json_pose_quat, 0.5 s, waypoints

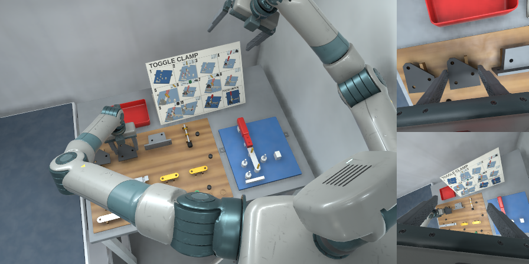R 683 221 557, 23 43 -87, -2 -89 -45, 128. L 509 621 29, 0 0 -100, 36 -93 0, 77. Camera -100 211 1292, 50 8 -86, 13 -99 -1
{"right": {"position": [0.683, 0.221, 0.557], "rotation": [0.226, -0.967, 0.038, -0.112], "gripper": 0.128}, "left": {"position": [0.509, 0.621, 0.029], "rotation": [0.002, 0.983, 0.184, -0.002], "gripper": 0.077}}

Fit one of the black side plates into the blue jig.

{"left": {"position": [0.508, 0.570, 0.096], "gripper": 0.067}}
